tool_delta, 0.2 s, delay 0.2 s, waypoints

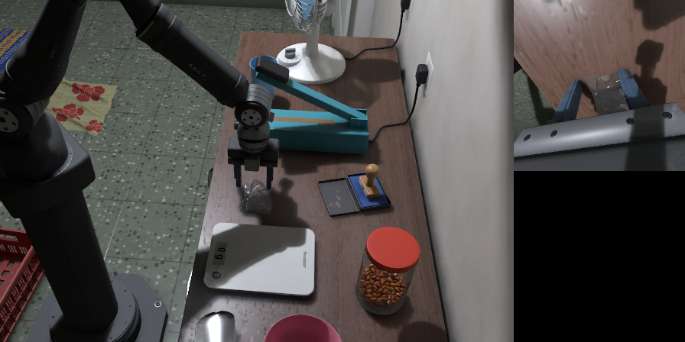R -3 922 908, 1 100 0, 100 -1 -10, 60. Camera 1759, 0 70 72, 100 0 0

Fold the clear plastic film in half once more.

R500500507500500499462
